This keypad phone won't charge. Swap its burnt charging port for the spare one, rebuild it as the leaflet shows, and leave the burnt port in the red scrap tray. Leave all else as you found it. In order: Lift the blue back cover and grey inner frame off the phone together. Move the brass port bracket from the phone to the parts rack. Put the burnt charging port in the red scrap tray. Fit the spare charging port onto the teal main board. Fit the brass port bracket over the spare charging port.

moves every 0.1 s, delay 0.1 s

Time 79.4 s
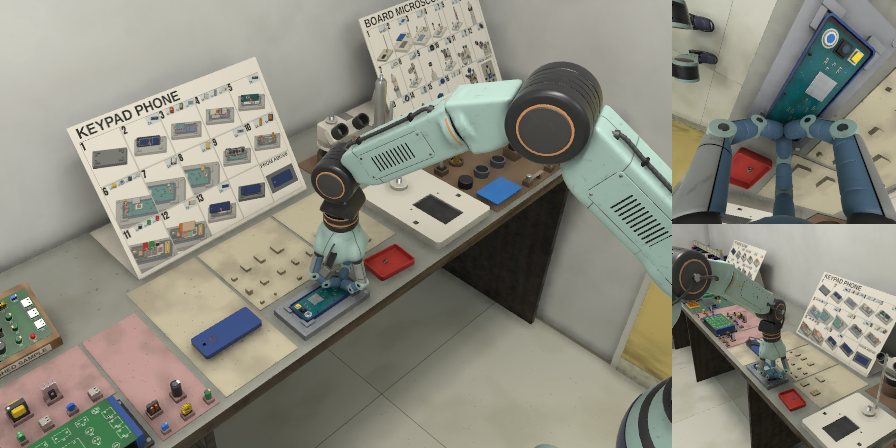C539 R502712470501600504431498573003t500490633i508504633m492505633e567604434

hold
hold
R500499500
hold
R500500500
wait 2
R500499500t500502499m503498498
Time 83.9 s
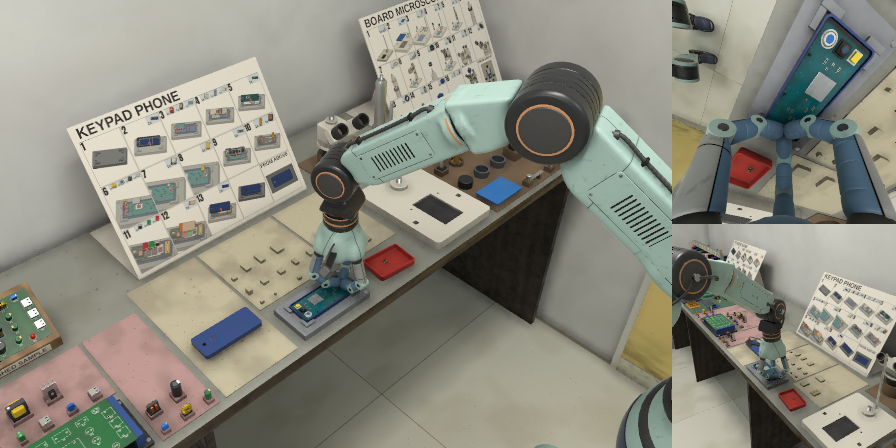C539 R502712471501600504431498573003t500490633i508504633m492505633e567604434

hold
R500501500
hold
hold
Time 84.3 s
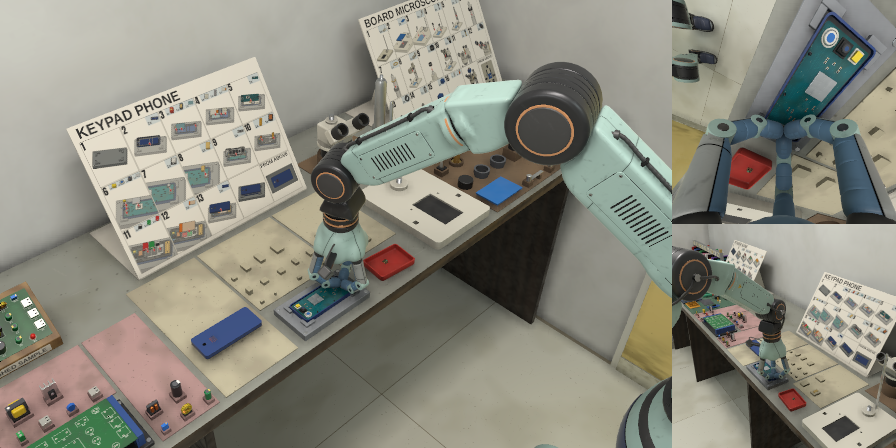C539 R502712471501600504431498573003t500490633i508504633m492505633e567604434

Rt500505497i493496495m508495493
R500501500t500508495i489494492m512493490
R500502500t500510494i487493490m514492488
hold
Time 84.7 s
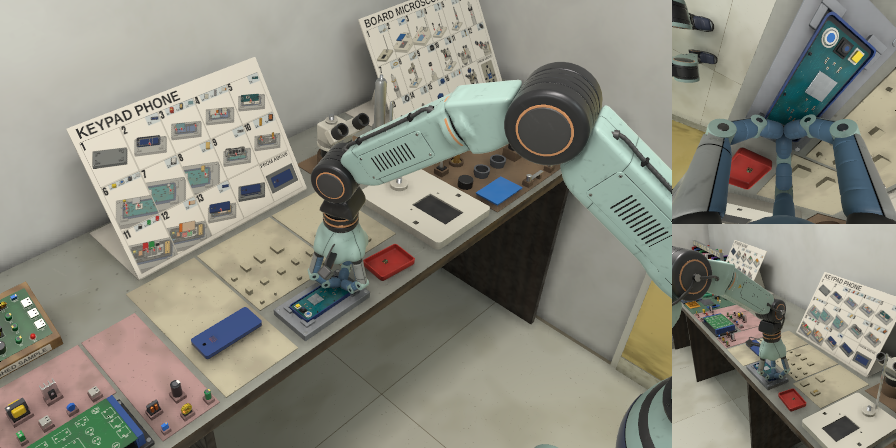C539 R502712471501600504431498573003t500490633i508504633m492505633e567604434

R500504500
R500505500
R500506500
R500508500
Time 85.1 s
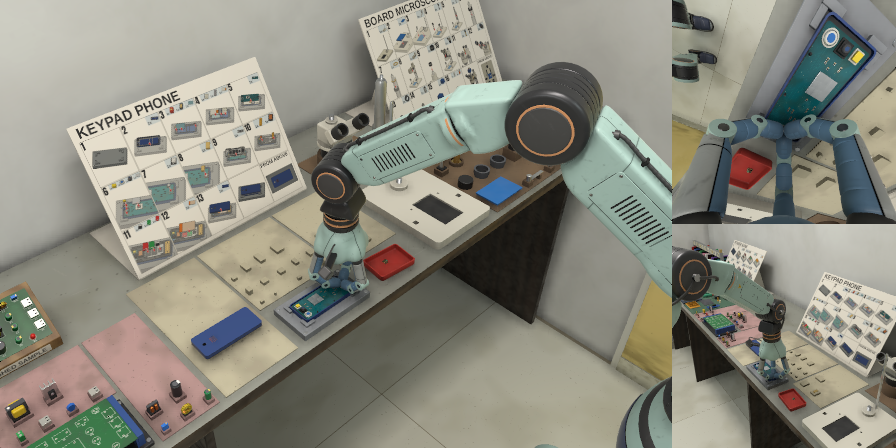C539 R502713471501600504431498573003t500491633i508505633m492505633e567604434

hold
Rt500510493i487492489m513492489
R500509500
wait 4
R500507500t500508495i489493492m511493492
R500506500t500507496i490494493m510494493
R500505500t500506496i491495494m509495494
R500503500t500506497i492496495m508496495
R500502500t500505497i493496495m507496495
R501501500t500504498i495497497m505497497
Rt500501499i498499499m502499499
R500501500t500499500i501500500m499500500
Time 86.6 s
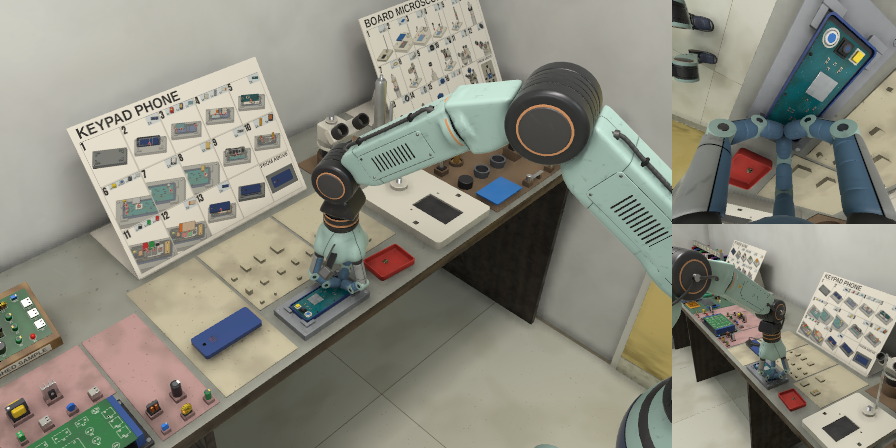C539 R502713471501600504431498573003t500490633i508505633m492505633e567604434

Rt500496500i503502500m497502500
Rt500494500i505503500m495503500
Rt500492500i509505500m490506500
Rt500494500i507504500m490506500
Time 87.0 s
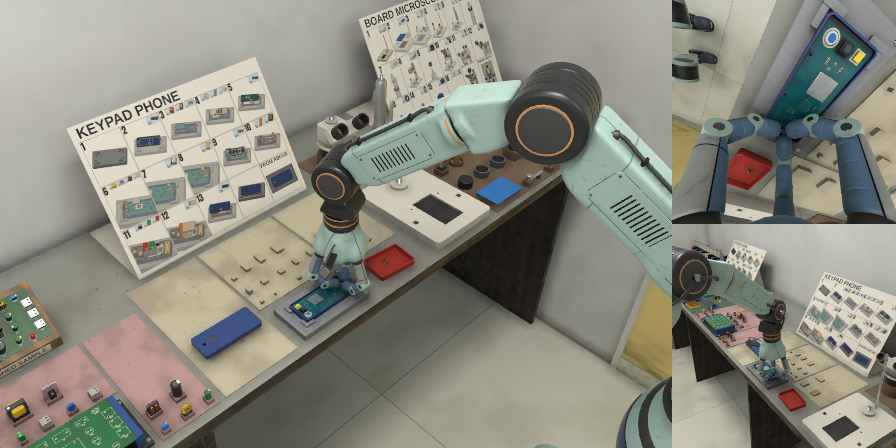C539 R502713470501600504431498573010t500486633i511506633m489506632e567604434

Rm492505500
Rm497502501
Rt500499500m501499500
hold
Rm502498500
Rt500499501
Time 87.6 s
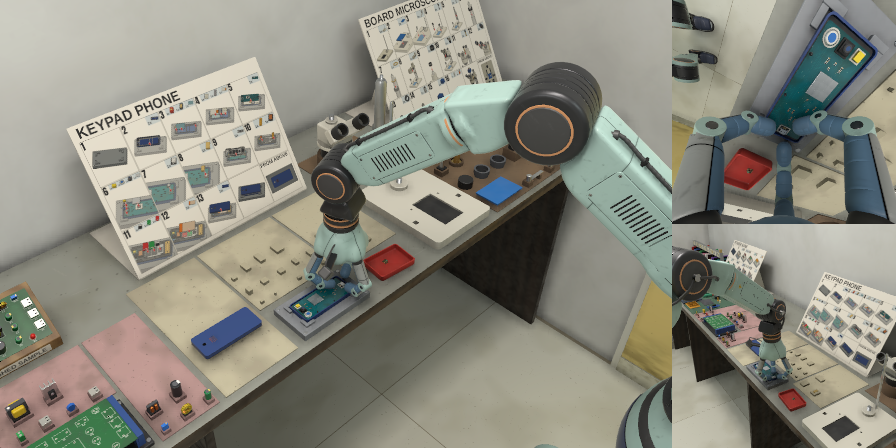C539 R502713471501600504431498573023t500481632i517510633m482510632e567604434

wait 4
Rt500499501
hold
hold
R500499500
R500498500
R500496500
R500494501
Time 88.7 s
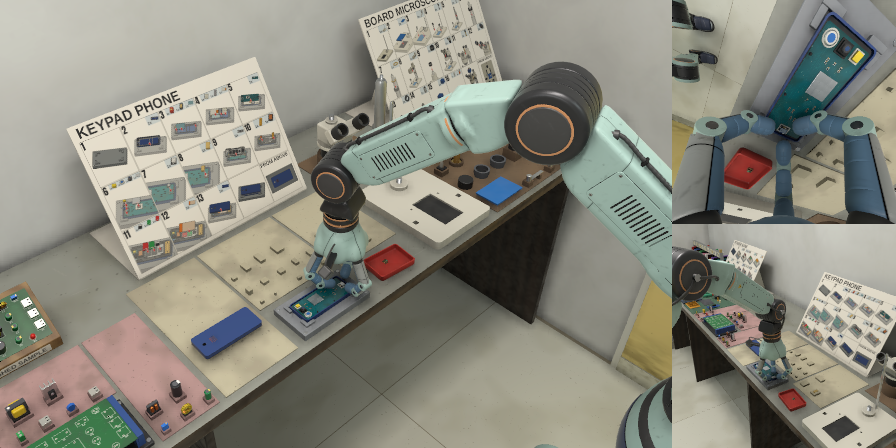C539 R502712471501600504431498573023t500480633i517510633m483509632e567604434

R501492502t500501499
R502491504t500497499i503502500m497502500
R502492509
R503494514
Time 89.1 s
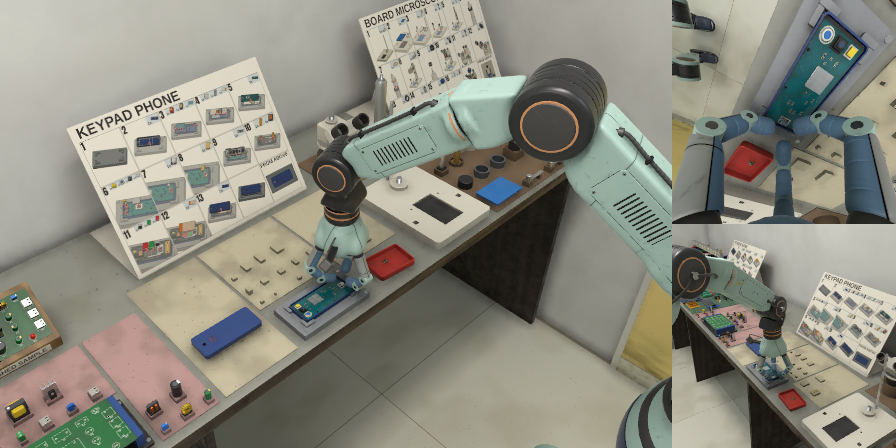C539 R503709471501600504431498573024t500480633i517510633m483510633e569603434

R505497519
R507498523501501500500
R508499526
R509499529
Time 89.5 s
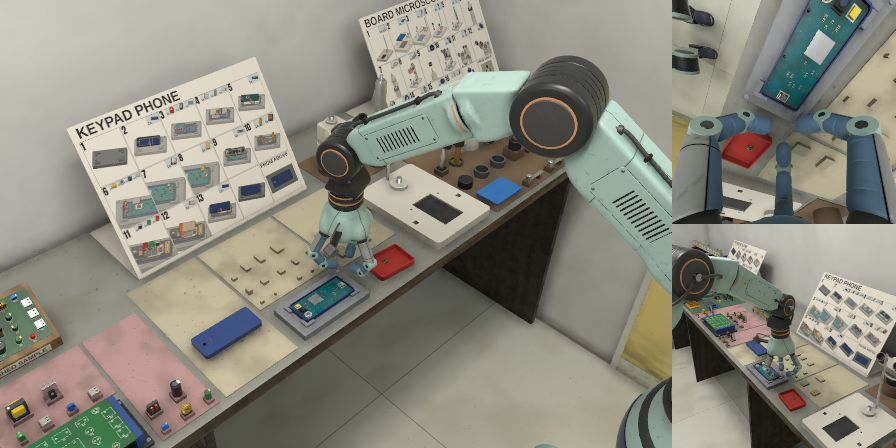C539 R505707479501600504432498573029t500477632i520511633m480511633e570603437

R509500530
R509501529
R509502529
R509503529501500499500
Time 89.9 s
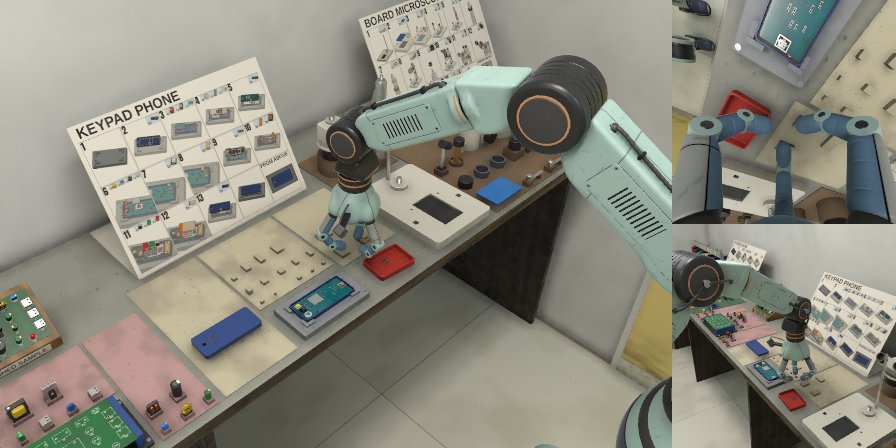C539 R509707492501600504432498573030t500477632i520511633m480511633e571606443

R508504526
R506505523501500500500
R505507518
R504509513
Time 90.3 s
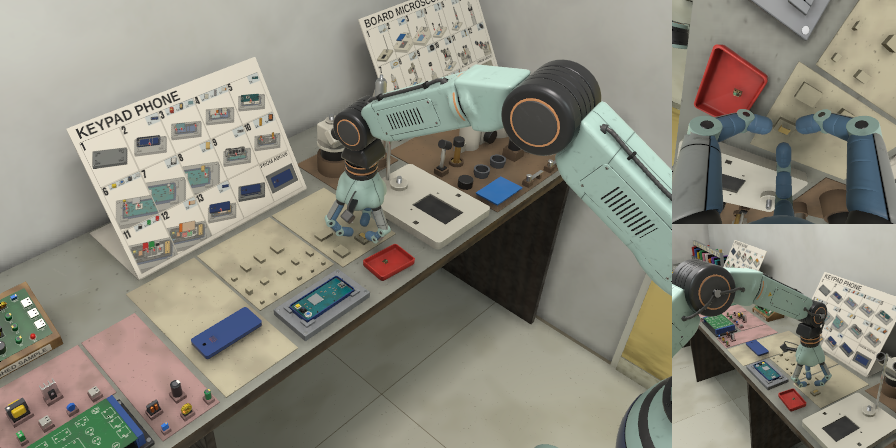C539 R512709504502600505432498573030t500477632i520511633m480511633e571611449

R502509507
R501510504
R500509502
R500507500
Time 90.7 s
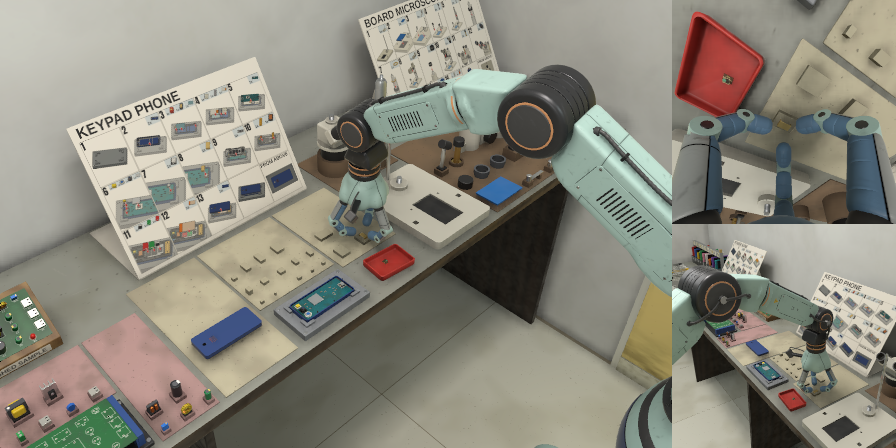C539 R513713507502600505432497573030t500477632i520511633m480511633e571614451

R500505499
R500503499
R500502500
hold
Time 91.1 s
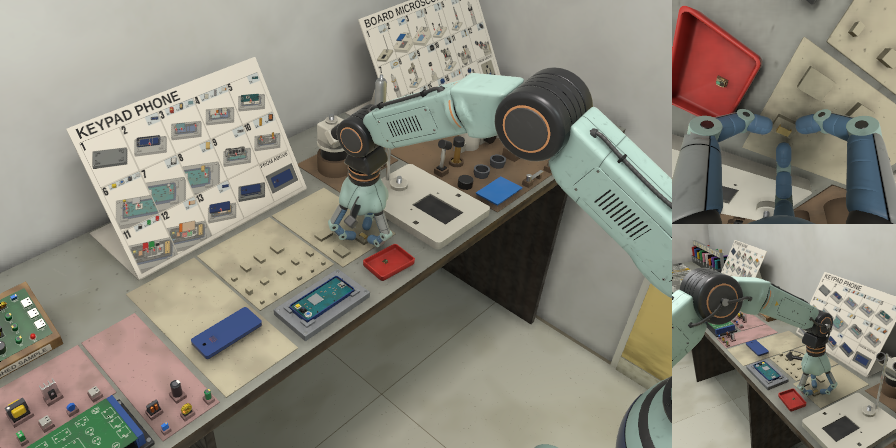C539 R513715507502600505432497573030t500477632i520511633m480511633e570615452

hold
hold
Rt500506500i495497500m504498500
hold
Rm504498500
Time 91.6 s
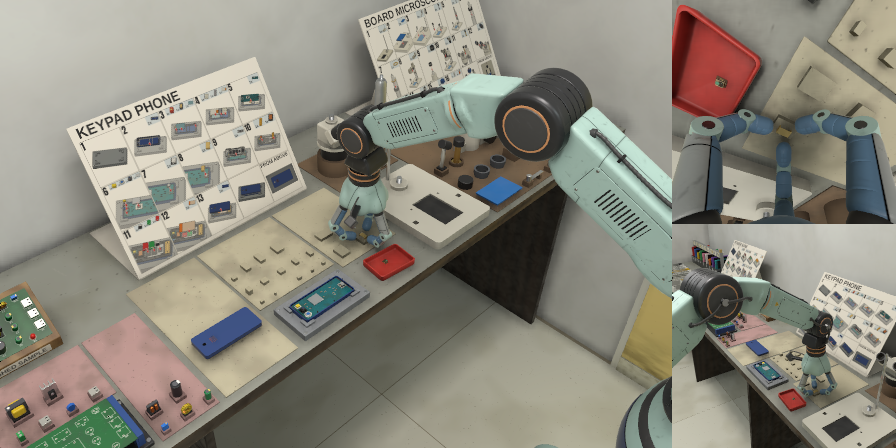C539 R513715507502600505432497573025t500480632i518510633m481510633e570615452

Rt500504500i495497500m504498500
Rt500503500i495497500m504498500
Rt500503500i495497500m504498500
Rt500504500i495497500m504497500
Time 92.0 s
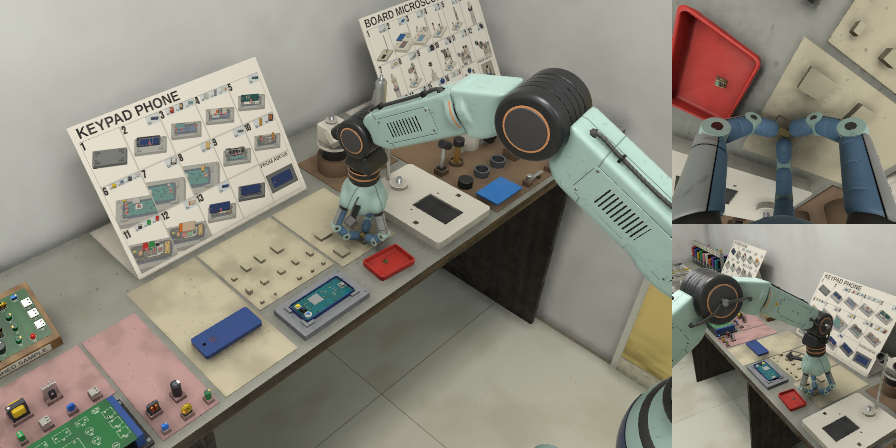C539 R513715507502600505432497573014t500485633i512507633m486508633e570615452

Rt500504500i495497500m504497500
Rt500504500i495497500m504497500
R500500500t500500499i498499498m503499498
Rt500502497i495498495m506497495
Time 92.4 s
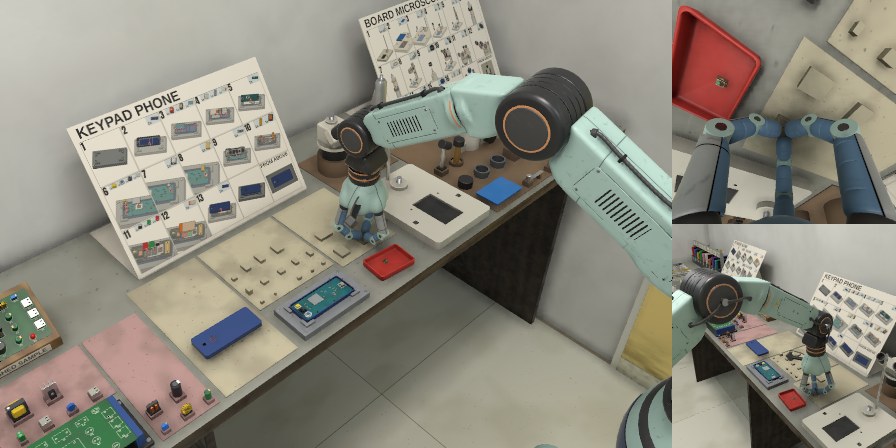C539 R513715507502600505432497573008t500488633i509505634m488507634e570615452

hold
Ri496499497
Ri497500499
hold
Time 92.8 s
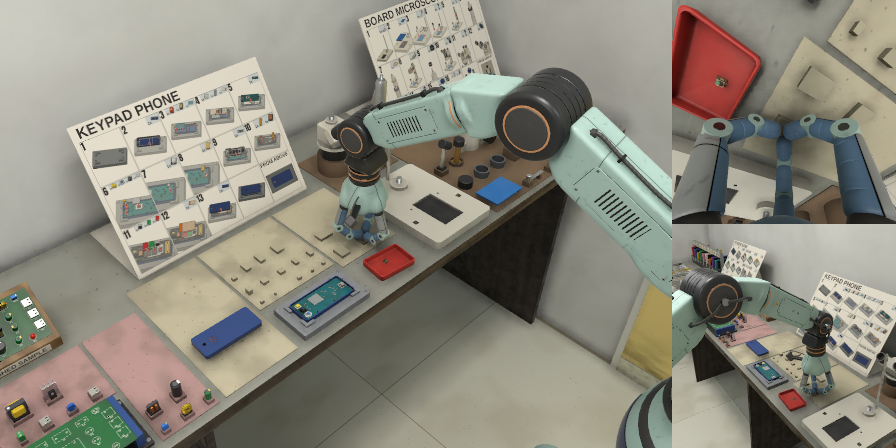C539 R513715508502600505432497573007t500488632i508504631m488507633e570615452

hold
Rt500501500i499500500m503498498
Rt500499500i499500500m501500500
Rt500498500i502501500m498501500
Rt500495500i504502500m496502500
Rt500493500i510506500m493504499
Ri511507501
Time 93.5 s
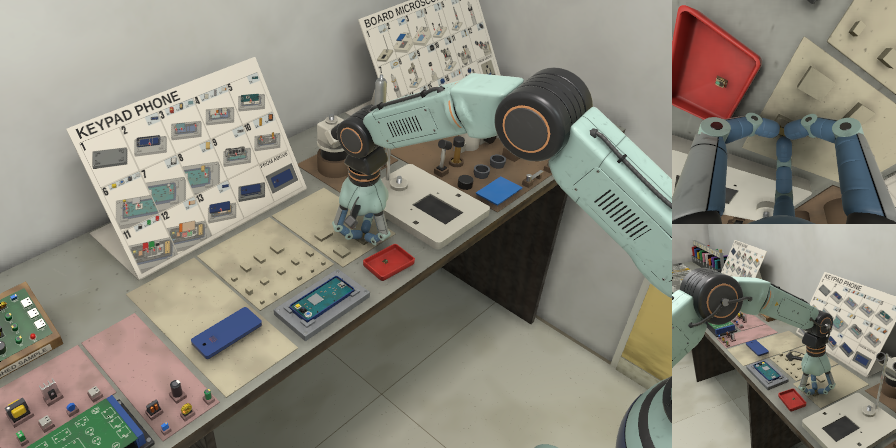C539 R513715507502600505432497573012t500484632i510505631m486508633e570615452

Ri507505501
Rm499501500
Rt500499501i500501501
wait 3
R500500500501502500500t500498500i502501500m498501500
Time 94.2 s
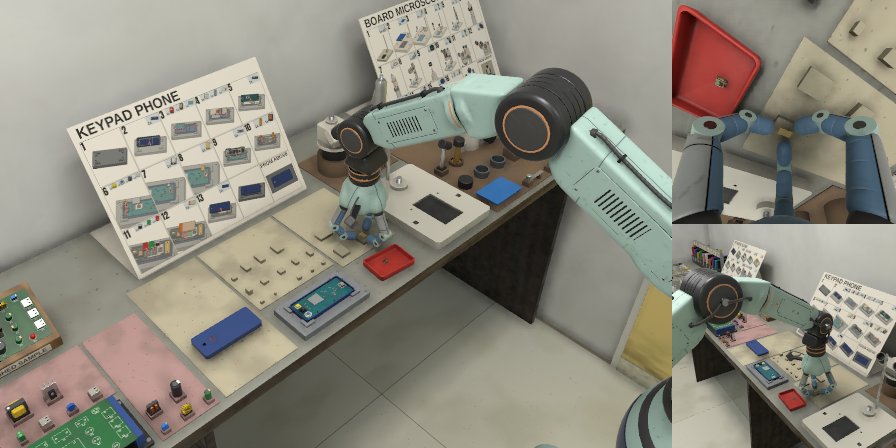C539 R513715507502600505432497573026t500479633i518511633m482511633e570615452

R500500501500504500500
R500499501500506500500
R501499502500509500500
R501498501499512500500
